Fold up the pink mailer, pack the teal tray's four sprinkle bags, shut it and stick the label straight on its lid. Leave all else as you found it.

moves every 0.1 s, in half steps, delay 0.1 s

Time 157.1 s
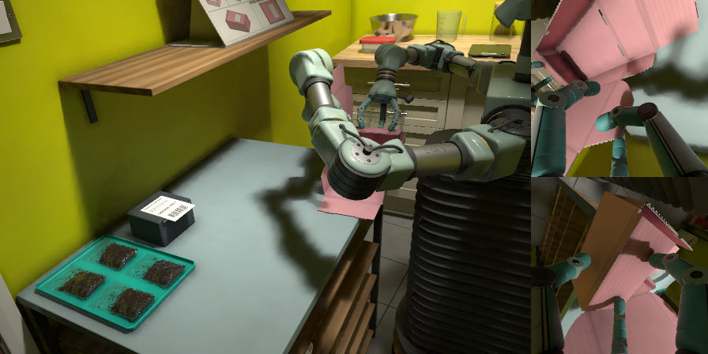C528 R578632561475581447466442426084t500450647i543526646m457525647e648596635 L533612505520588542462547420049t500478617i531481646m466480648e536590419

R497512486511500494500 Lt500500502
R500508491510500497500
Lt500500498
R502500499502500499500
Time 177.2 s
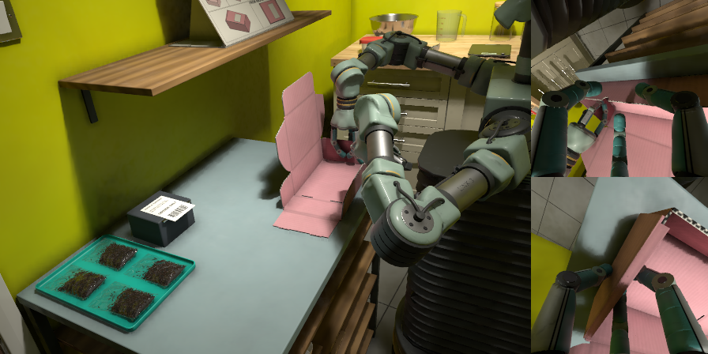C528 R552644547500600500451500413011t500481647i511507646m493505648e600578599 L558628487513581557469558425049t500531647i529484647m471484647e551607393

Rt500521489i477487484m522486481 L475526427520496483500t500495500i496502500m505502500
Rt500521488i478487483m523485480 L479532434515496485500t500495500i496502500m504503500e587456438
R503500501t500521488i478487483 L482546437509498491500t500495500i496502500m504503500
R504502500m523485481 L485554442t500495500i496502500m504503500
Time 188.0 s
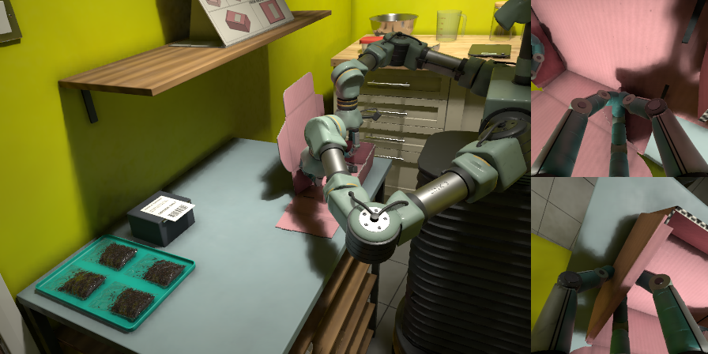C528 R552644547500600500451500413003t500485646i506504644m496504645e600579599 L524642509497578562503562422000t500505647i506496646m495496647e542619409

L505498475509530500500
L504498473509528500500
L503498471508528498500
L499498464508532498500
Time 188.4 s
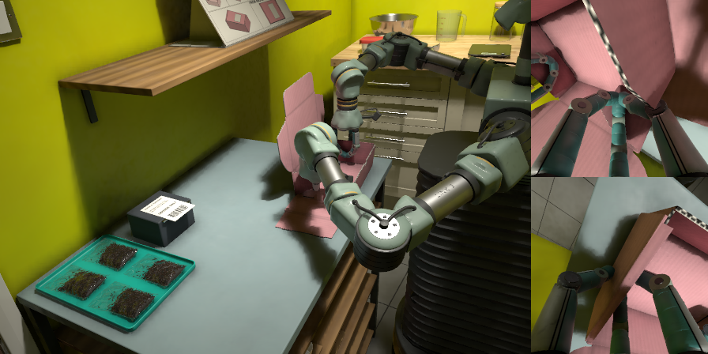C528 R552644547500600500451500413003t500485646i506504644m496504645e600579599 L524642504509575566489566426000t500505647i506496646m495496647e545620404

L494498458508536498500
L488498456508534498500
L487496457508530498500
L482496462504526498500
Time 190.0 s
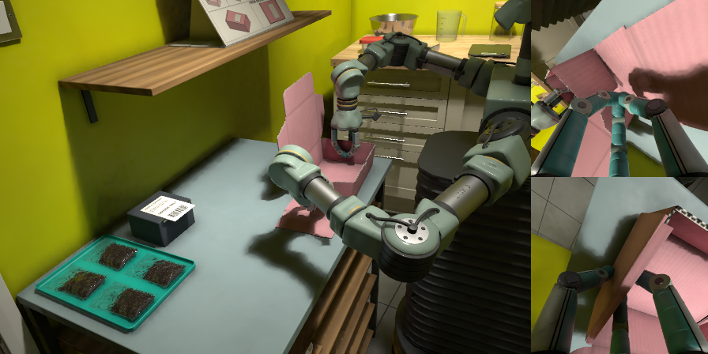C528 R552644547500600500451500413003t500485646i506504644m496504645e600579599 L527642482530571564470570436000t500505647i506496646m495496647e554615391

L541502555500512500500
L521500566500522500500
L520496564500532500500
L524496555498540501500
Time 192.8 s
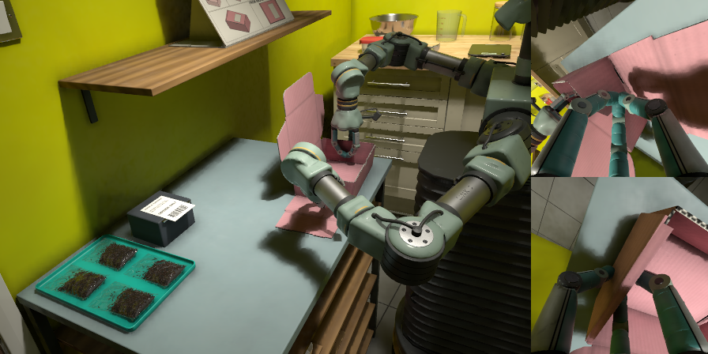C528 R552644547500600500451500413003t500485646i506504644m496504645e600579599 L529642483530570565470572437000t500505647i506496646m495496647e554615391

L452494430515500494500
L454494429517500493500
L454496429519500492500
L454500429519500492500
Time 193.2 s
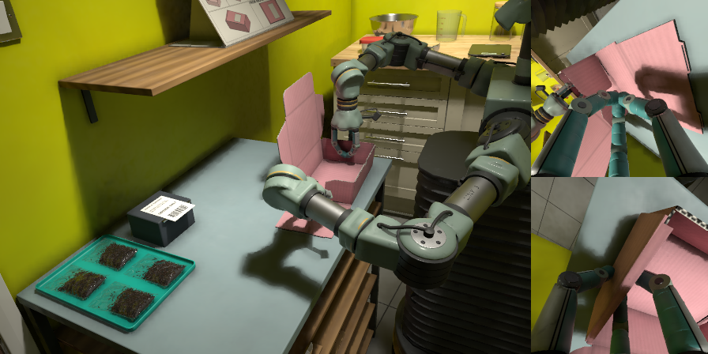C528 R552644547500600500451500413003t500485646i506504644m496504645e600579599 L519641468534560573475580446000t500505647i506496646m495496647e557614387

R503506501498500501500 L455504429520500491500
R504506503493500504500 L457506428519500490500
R504506503486500507500 L461506430518500491500
R506504506476500510500 L476502454512500493500
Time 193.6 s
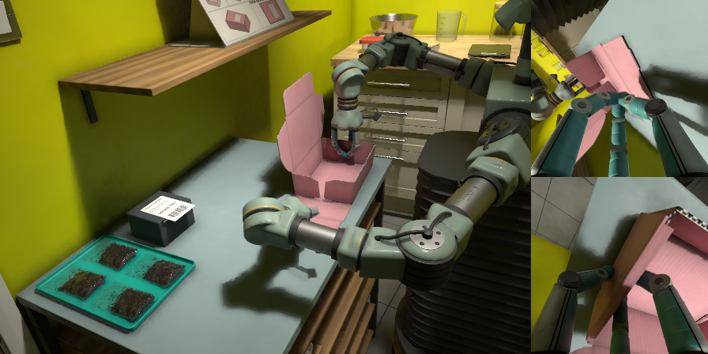C528 R552644547498600496451496413003t500485646i506504644m496504645e602580601 L511642455537548579480588456000t500505647i506496646m495496647e557615388

R507504510469500514500 L490498481
R508504511467500515500
R508504511471500513500
R507504510478500509500 L503498501
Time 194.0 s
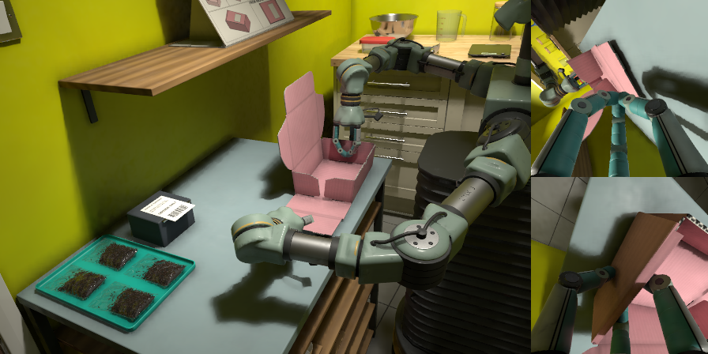C528 R552644548491598480452478415004t500486645i506505645m496506646e607586609 L509642453538545581481589459000t500505647i506496646m495496647e556615389

R505504509485500506500
R503504505491500505500
hold
R503504501498500501500
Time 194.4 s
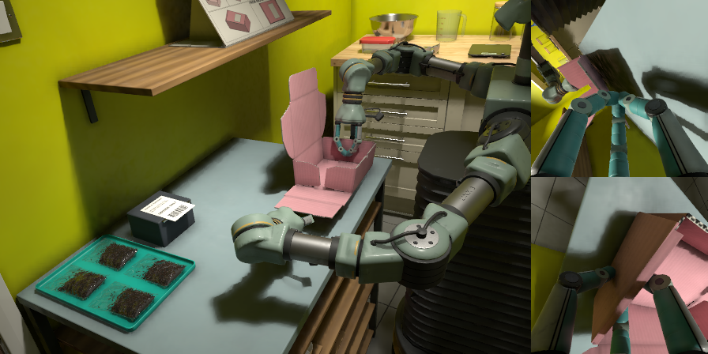C528 R553644549487595472454469417004t500486645i506505645m496506646e611591614 L509642452538545581481589459000t500505647i506496646m495496647e556615389

hold
hold
L505510518
L506522533
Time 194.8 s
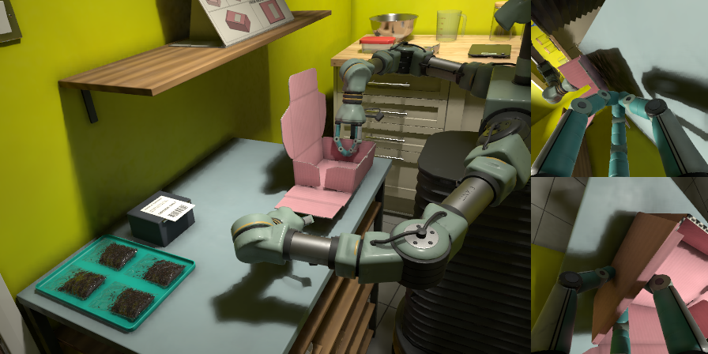C528 R553644549487595472453469417004t500486645i506505645m496506646e612591614 L509642453538545581481589459000t500505647i506496646m495496647e556615389

L511522546504502498500
L516510548508500498500
L520494546519500492500
L521484543526500489500
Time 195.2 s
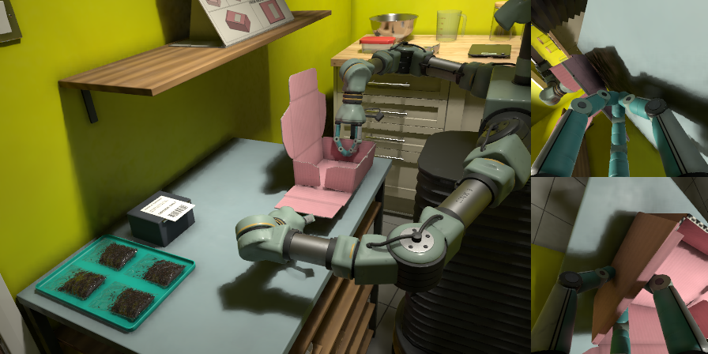C528 R553644549487595472453469417003t500486645i506505645m496506646e612591614 L511645461539541583483591463000t500505647i506496646m495496647e555619390

L521480539529500487500
L518482534527500488500
L513488520
L507492510509500495500
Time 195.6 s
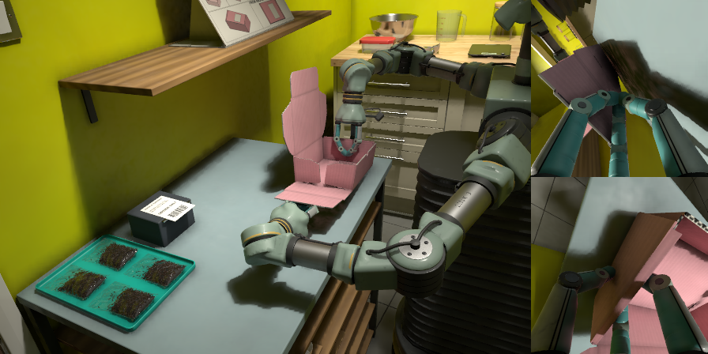C528 R553644549487595472453469417003t500486645i506505645m496505646e612591614 L514642467541525588489597477000t500505647i506496646m495496647e556622391

hold
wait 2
R503500501t500510495i489493492m512491491
R503496501t500499500i499500500m501500500
R503494501t500499500i501500500m499501500
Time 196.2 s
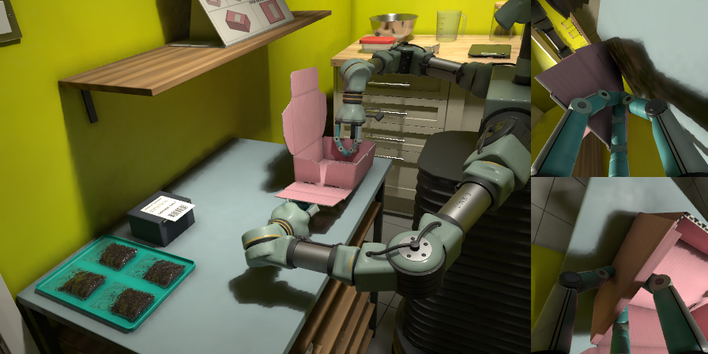C528 R553644549487595472453469417005t500485645i507506645m496506646e612591614 L514642468542522588491597480000t500505647i506496646m495496647e556623391

R503490501t500498500i502501500m498501500
R503464505510494497500t500497499i503501499m497501499
R504432507520488494500t500492500i509504500m489505500
R506410506520488494500t500488500i514506501m482507500
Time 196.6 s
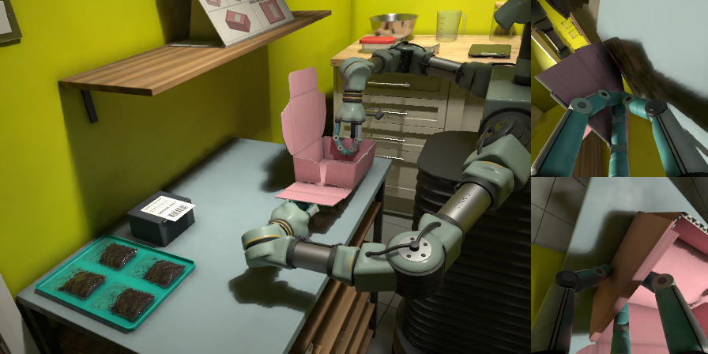C528 R553642549488595473454470416011t500481646i509507645m494508646e612589614 L514642468542522588491597480000t500505647i506496646m495496647e556623391

R506410503t500488500i515506501
R506438503t500491500i513505501m492502500
Rt500498500i504500501m501498500
R504490503t500512497i488492496m513492495
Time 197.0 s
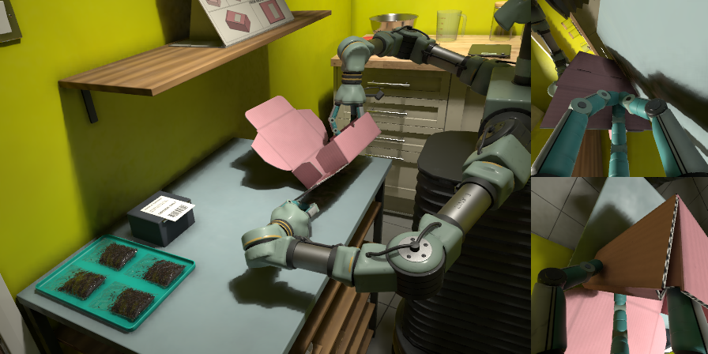C528 R554627550492598481458479412045t500465646i525516646m477514646e611576609 L514642468542522588491597480000t500505647i506496646m495496647e556623391

Rt500521494i476485490m522487490
Rt500525491i473483484m524486485
Ri482487488m516491490
Rt500513496i494492497m505497499
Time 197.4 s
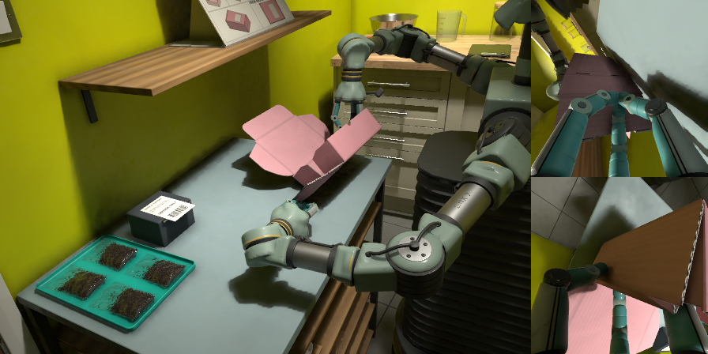C528 R554627551492598481457479412010t500477644i506508640m496503638e611576609 L514642468542522588491597480000t500505647i506496646m495496647e556623391

Rt500508498i499495501m500500502
R502498499i499495500
R496496488t500517492i488488490m511494492
R490496473t500527484i477482478m522488480
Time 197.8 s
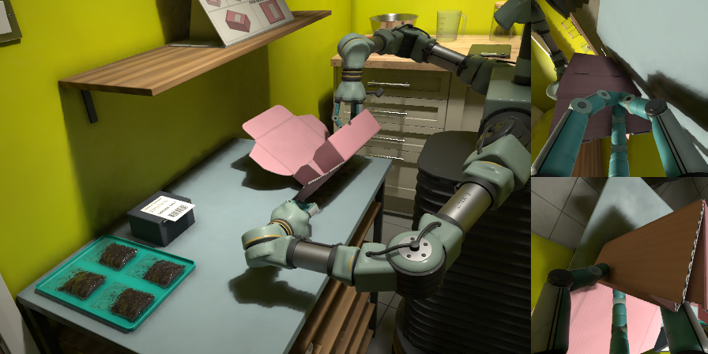C528 R554627551492598481457479412011t500477645i506509642m495503641e611576609 L514642468542522588491597480000t500505647i506496646m495496647e556623391

R484496452t500527484m522488480
R478496437499498503500t500528484i477482479m524487480
R473500431
R473504433
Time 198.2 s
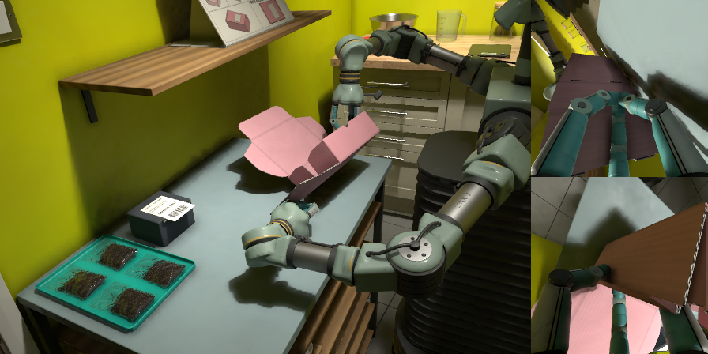C528 R551627543491598481458479412007t500479644i504507640m495502640e606575604 L514642468542522588491597480000t500505647i506496646m495496647e556623391

R475522436m524487479
R477542440
R484562452t500528484
R489582467m524487480
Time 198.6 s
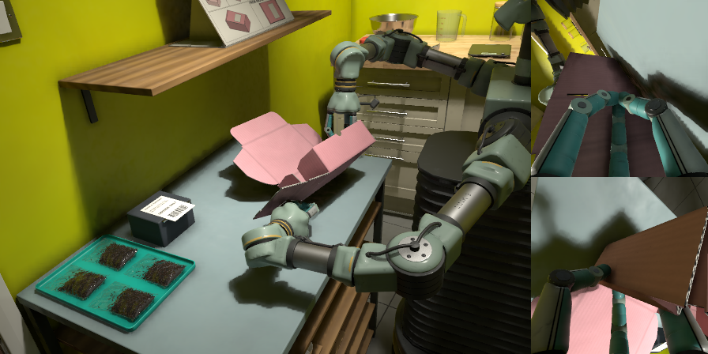C528 R545629532490598481458478412007t500479644i503507640m495502640e599577595 L514642468542522588491597480000t500505647i506496646m495496647e556623391

R491596480t500526486
R491598487i478481478m525485479
R491588491
R495580491
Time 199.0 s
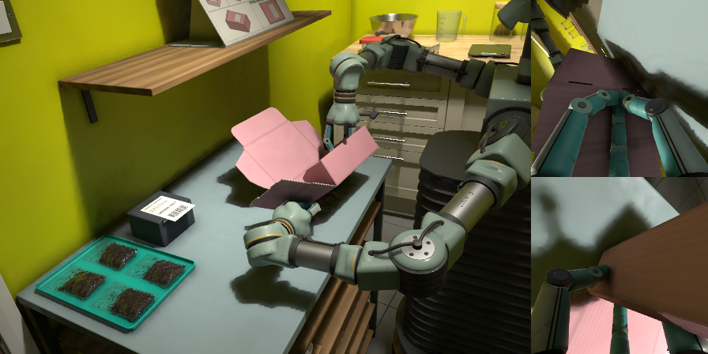C528 R544636529491598482457480412009t500479643i503508641m494504640e596581592 L515641468542523588490597480000t500505647i506496646m495496647e556623392

R496570493
R499566494
R500562496
R500560496
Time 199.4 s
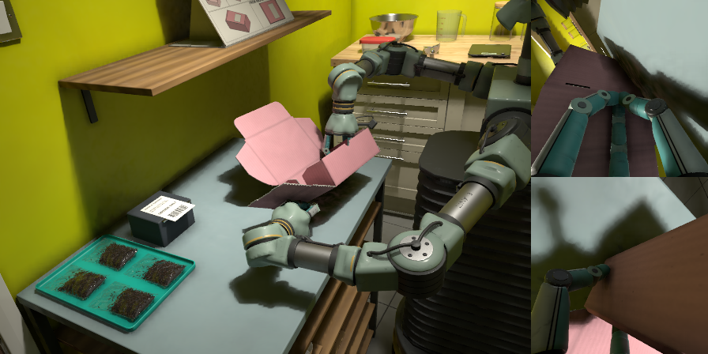C528 R544644528491598483457480412009t500478643i503508641m494504640e594586592 L515641468542522588490597480000t500505647i506496646m495496647e556623391

R500554496
hold
hold
hold
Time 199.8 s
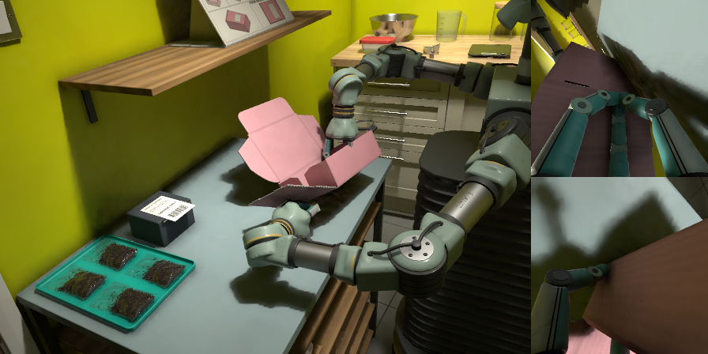C528 R544646528491598483457480412009t500478643i503508641m494505640e594587592 L515641468542522588490597480000t500505647i506496646m495496647e556623392

R504528498498498501500
R508516498
R510508497499500503500m525484478
R510502497500500504500
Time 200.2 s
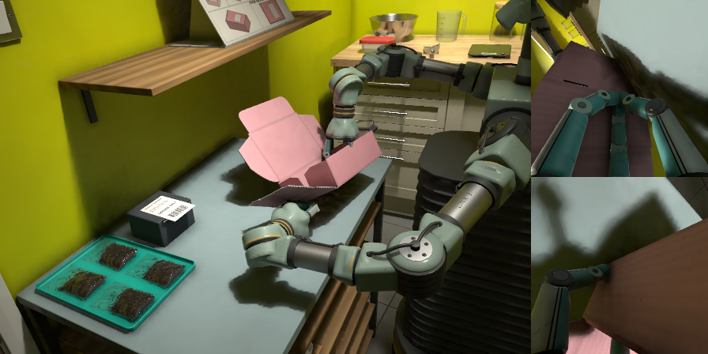C528 R544645528491598484457481412010t500478643i503508641m494505641e594586592 L514642468542522588491597480000t500505647i506496646m495496647e556623391

R509500500503500510500
R507500505507500512500
R504502516508502516500i478480477
R498504526512504519500m525483476
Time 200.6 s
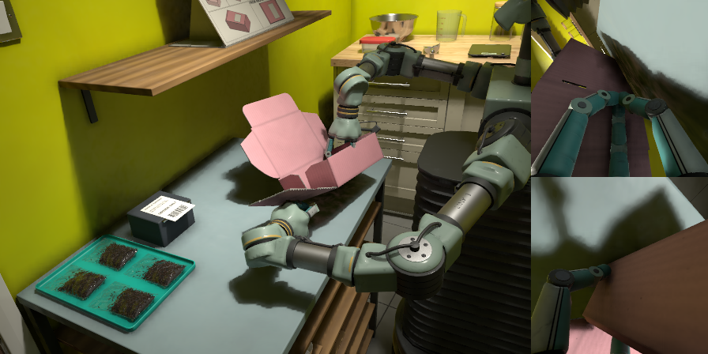C528 R544645528484598488457482411010t500479644i503509642m494506642e595584593 L514642467542522588491597480000t500505647i506496646m495496647e556623391

R494506535513506520500
R494506535514506518500i477479476
R496504527509504513500
R499504516
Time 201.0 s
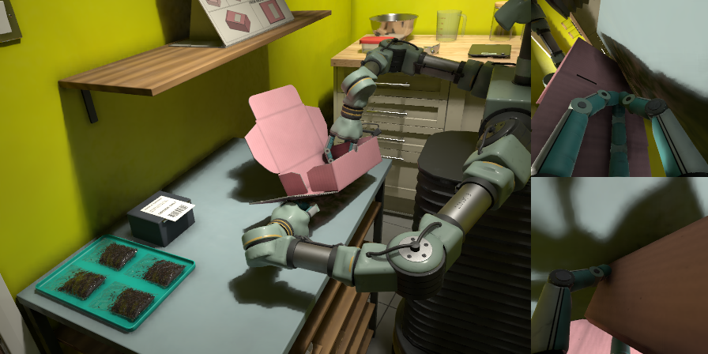C528 R543646533474596495456484411010t500480644i503509642m494506642e597583595 L514642468542522588491597480000t500505647i506496646m495496647e556623391

hold
hold
hold
R500504513505498504500
R498504522510494511500
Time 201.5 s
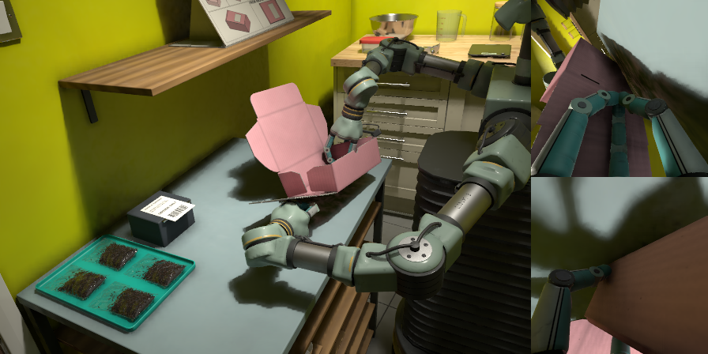C528 R543646534472596496457484411010t500480644i503509642m494506642e597582595 L514642468542522588491597480000t500505647i506496646m495496647e556623391

R496504527514492513500
R496504527515492515500
R499504528515492515500
R499506528515490515500
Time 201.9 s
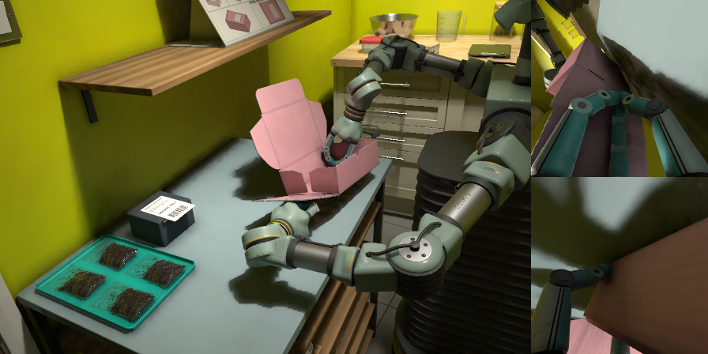C528 R541646538464593503462488408010t500480644i503509642m494506642e598581596 L514642468542522588491597480000t500505647i506496646m495496647e556623391

R502504529516490514500
R501504531516492514500
R501504531516492514500i478480476
R499504532515492515500t500527485i478480477
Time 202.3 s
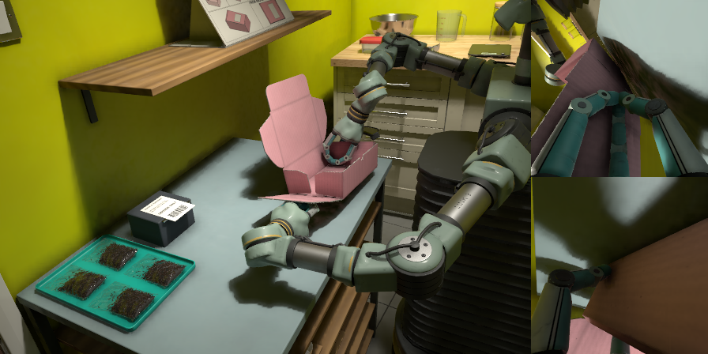C528 R540647543456589509468494405010t500480644i503509642m494506642e600579598 L514642468542522588491597480000t500505647i506496646m495496647e556623391

R499504532515490515500
R500506530514492513500
R501504520509494509500
hold
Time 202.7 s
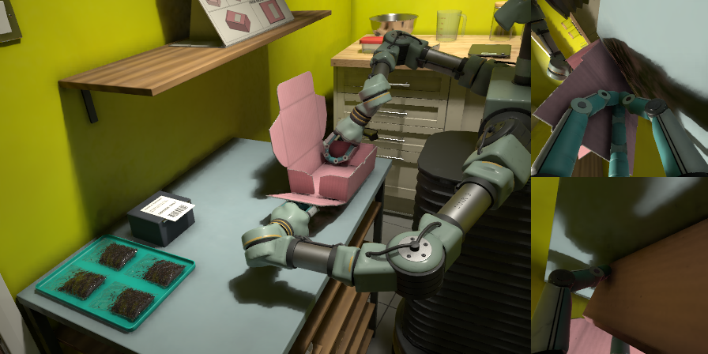C528 R540647548447584514474499404010t500480644i503509642m494506642e602578600 L514642468542522588491597480000t500505647i506496646m495496647e556623391

hold
R502500504502500499500
hold
hold
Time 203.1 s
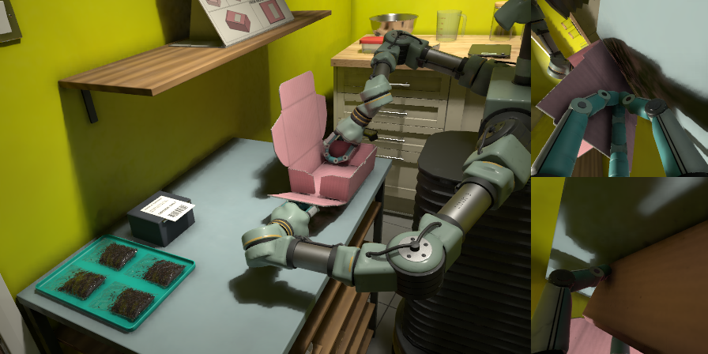C528 R539647548446583514474500403010t500480644i503509642m494506642e602578600 L514642468542522588491597480000t500505647i506496646m495496647e556623391

R502504499510500497500e487488475
R500504496517500493500 L501494502
R502504495515500494500 L491488505498508501500
L483476507495514503500
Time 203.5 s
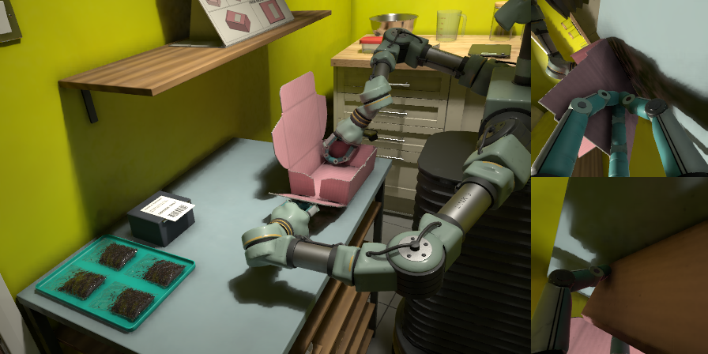C528 R539648548448583519475507404009t500479644i503508641m494505642e600576597 L514641468542523588490597480000t500505647i506496646m495496647e556623391

L489460517491512505500
Rt500528484 L504446525488506507500
L518444529484502508500
L521446532483500511500
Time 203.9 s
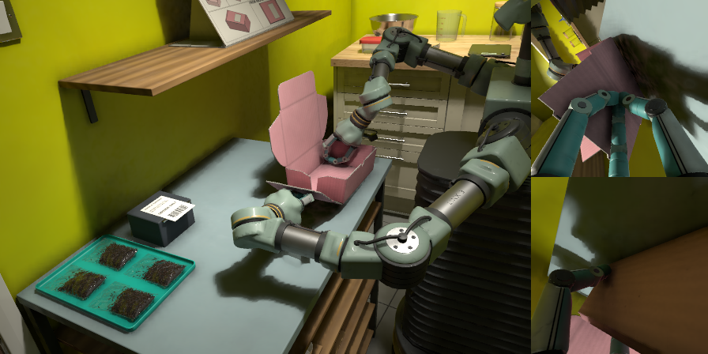C528 R539648548448583521475508404009t500479644i502508641m493505642e600575595 L513635471547529584486596475000t500505647i506496646m495496647e551622396

L521450536481500512500
Rm527485477 L521456541481498510500
L524460546481500510500
L528466549481500510500
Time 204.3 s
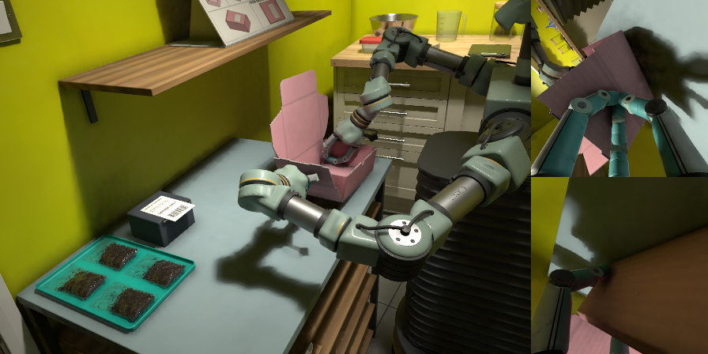C528 R539648548448583521475508404009t500479645i502508641m493504642e600575595 L516627477544542580480591464000t500505647i506496646m495496647e550617396

L531470549481500512500
L529478546483500511500
L521486532488500507500
hold
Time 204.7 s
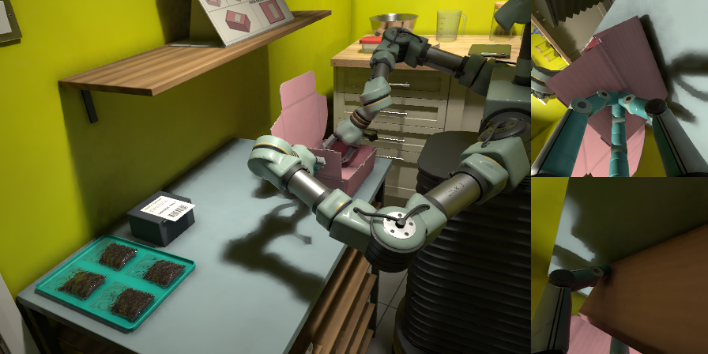C528 R539648548448583521475508404009t500479645i502508641m493505642e599575595 L521623485541553574474585454000t500505647i506496646m495496647e548614398

L505496504
Rt500528483m526484476
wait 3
L504498503
L505498504
hold
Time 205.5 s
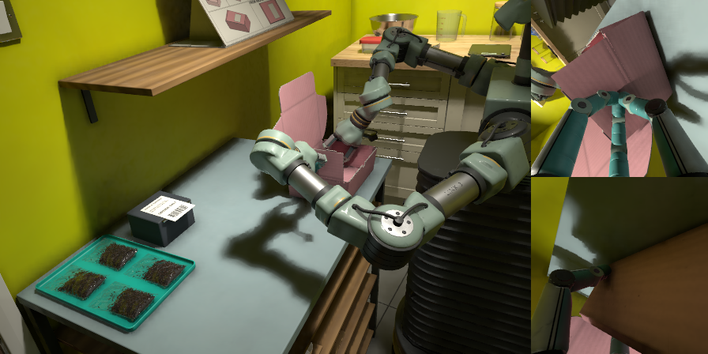C528 R539648548448583521475509404009t500479644i502508641m493505642e599575595 L521623486541555573474584452000t500505647i506496646m495496647e547614399

hold
hold
R501502502504500495500 L503494505495500503500t500479486i476514481m526516478
R501504502508500494500 L503494510490500507500t500494494i489507491m512509489
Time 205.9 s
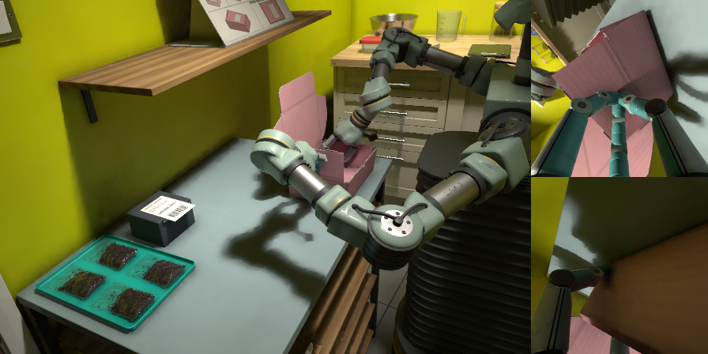C528 R539648548449583521475509404009t500479644i502508641m493505642e599574594 L521623486541555573473583452000t500505647i506496646m495496647e547614400

L507498514485500510500t500523501i516491501m484492500
R502502504504502498500 L511502517482500509500t500540500i535480501m466481500
R502502504502502499500 L514506522481500510500t500535501i534480502m466480502
L515506524481500510500t500524499i531482499m470483499
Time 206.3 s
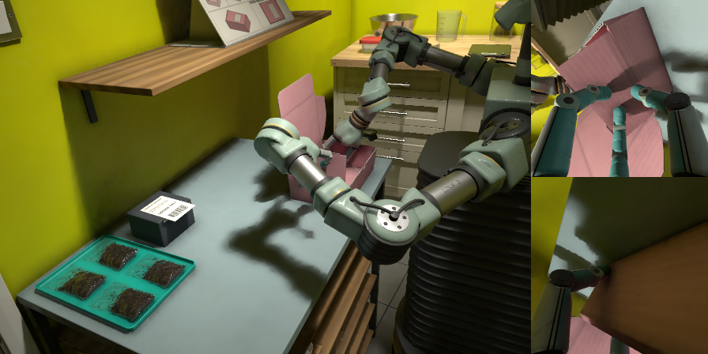C528 R539648548450583524475513404009t500479644i502508641m493505642e598574593 L523624489537565567469576444057t500539647i531482647m470483647e545612402

L512504519i521487498m480488498
R503502501 L508502511493500504500i512492498m485490498
L505500504t500502500m490493499
Li500499500
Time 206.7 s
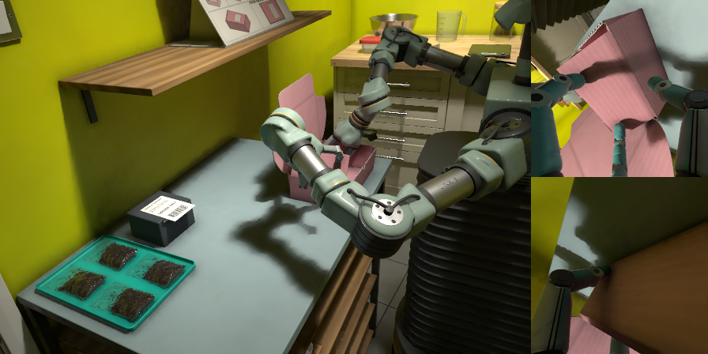C528 R539648548450583525475513404009t500479644i502508641m493504642e598573592 L524625491535569563466572439092t500549647i550471645m452473645e544611404

Li495503501m497497500
L505500504i493504502m500499501
L509508513493500504500i493505502m502500501
L512520523486500507500i494504501m503501501
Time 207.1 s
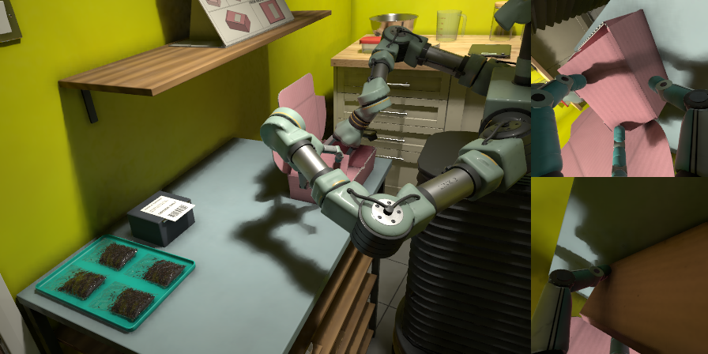C528 R539648548450583525475513404009t500479644i502508641m493504642e598573592 L524625491535570562466571439092t500550647i546473646m450470646e543611404

L515526528480500513500i495504501m505503501
L514530527478500514500i495503500m505504501
L514530522476500515500i496503500m505503500
L511526517478498514500i496503500m503502500
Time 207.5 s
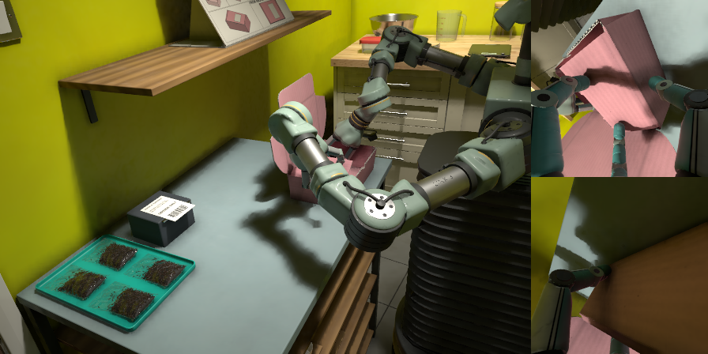C528 R539648548450583525475513404007t500481644i503506641m493503641e598573592 L526631495529580552461560430085t500550647i543475647m455474647e541610409

Rm526486477 L507516510483498511500
Rt500526485 L505508504
L503502501
L503500501500500500500
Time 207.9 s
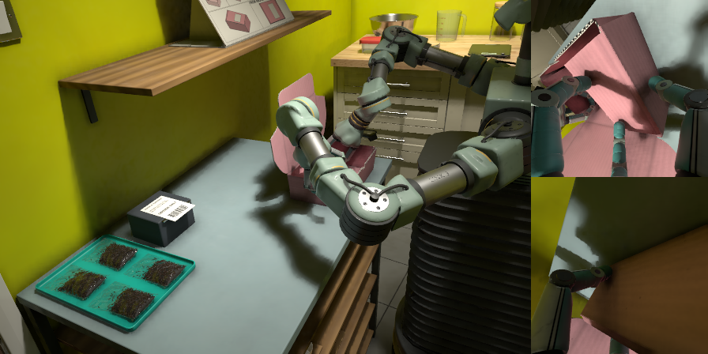C528 R539648548450583525475513404006t500481644i503506641m494503641e598573592 L527633496525585546459553426083t500550647i542476647m456475646e540609411

Li498501500
hold
L503500501498500501500t500496500i495502500m504502500
L504508503491500505500t500495500i496502500m504503500
L503514505485500510500t500499500i498501500m501501500
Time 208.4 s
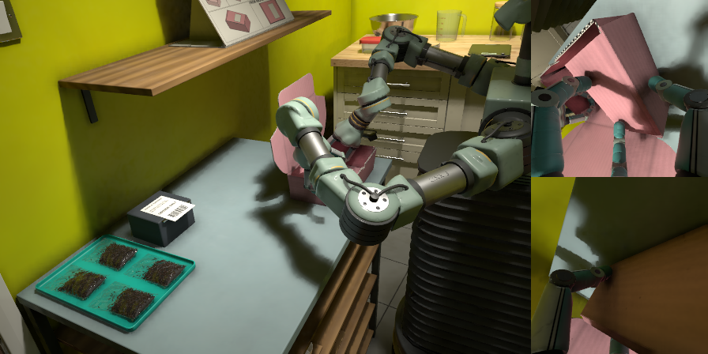C528 R539648548450583525475513404006t500481644i503506641m494503641e598573592 L527633496526585546459553426082t500549647i542476647m457475646e540609411

L503520505480500513500t500494499i490506498m509505499
L503520505480500513500t500485497i480512495m520512496
Lt500476494i470518490m529517491
L503506501493500504500t500485497i483511495m516510495
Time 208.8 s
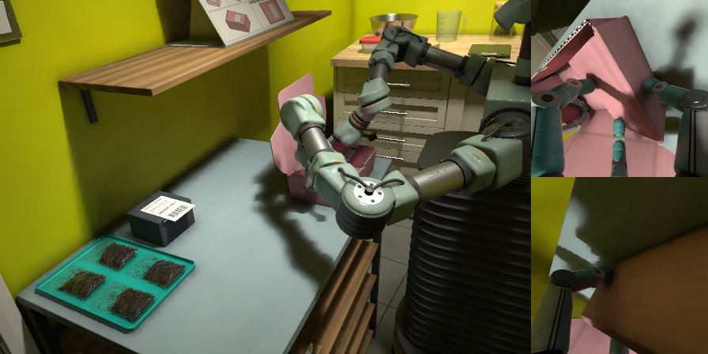C528 R539648548450583525475513404005t500482643i503506641m494503641e598573592 L527637497520591537456542421064t500542646i533479645m466479646e538607414

Lt500487498i494505499m506505499
Lt500492499i505499503m495499503
Lt500495500i508497504m492497504
L506500506498500501500t500496500i508497504m491497503
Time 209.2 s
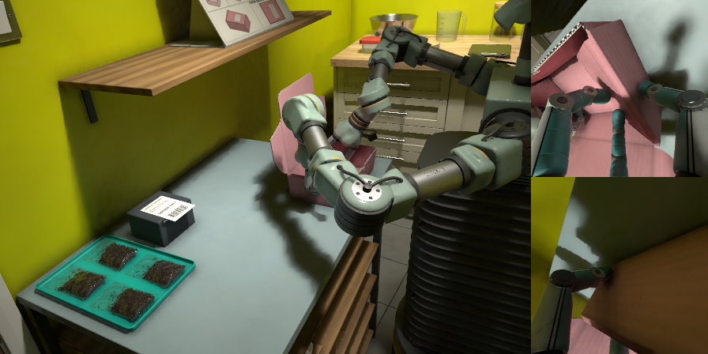C528 R539648548451583525475514404005t500481643i503506641m494502641e598573592 L526637496519592534455539419037t500537645i517488641m482488642e538606414

L505508502491500505500t500496500i507498503m493498502
L503516496481500510500t500497500i506498502m494498502
L501522493473500514500t500497501i506498502
L498524492473500514500i506499502m496499502
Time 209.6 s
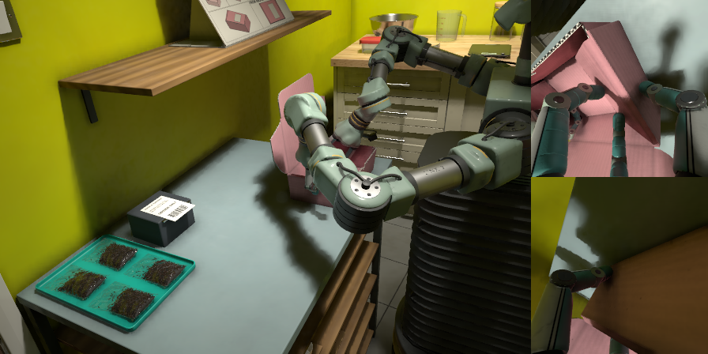C528 R539648548450583525475513404005t500482643i503506641m494502641e598573592 L526638496516594529454533417049t500536646i525483645m473483645e537605416

L498516492481500510500i505500501m497500501
hold
hold
Li502502500m499502500
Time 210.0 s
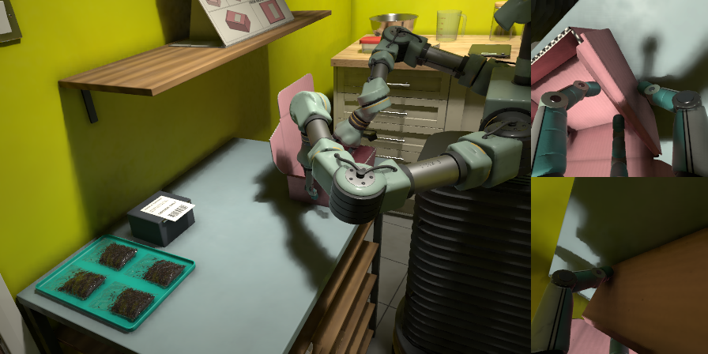C528 R539648548450583525475513404004t500483643i503506641m494502641e598573592 L525642494509598517453519414055t500535647i531481647m469481647e536602419

Li501502500
L503498501498500501500t500495500i497503500m503504500
L501500497492500506500t500494500i490507500m510507500
L500502496485500510500t500494500i490506500
L499504494481500510500t500497499i497502499m502502499
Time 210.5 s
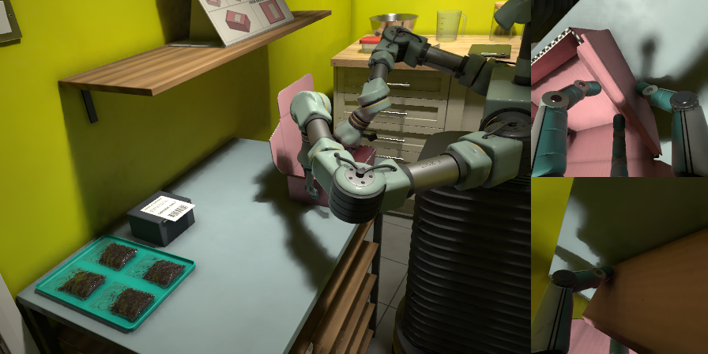C528 R539648548451583525475513404004t500483643i503506641m494502641e598573592 L525642494508598515452517414049t500531647i529483647m471483647e536602419

Rt500523486 L497504495479500511500t500495497i495503496m504503496
Lt500486496i486509494m513509494
L501500497t500487496i486510494m514510494
Lm511508496
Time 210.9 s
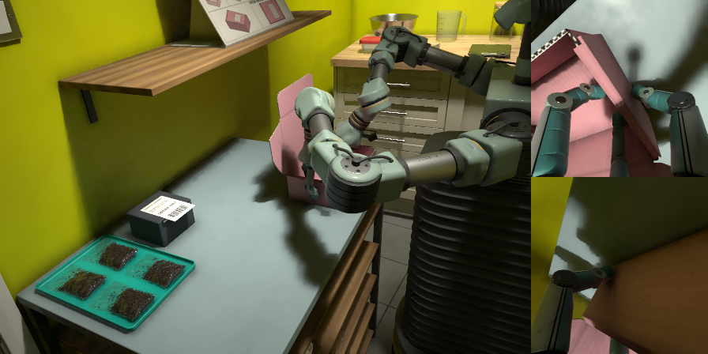C528 R539648548451583525475513404004t500483643i503506641m494502641e598573592 L524643492502600504452504413029t500523645i518487644m481487644e534599423

Rm525487478 Lt500491497m507506497
Li495505498
L503496501498500501500t500491497
L502496499495500503500
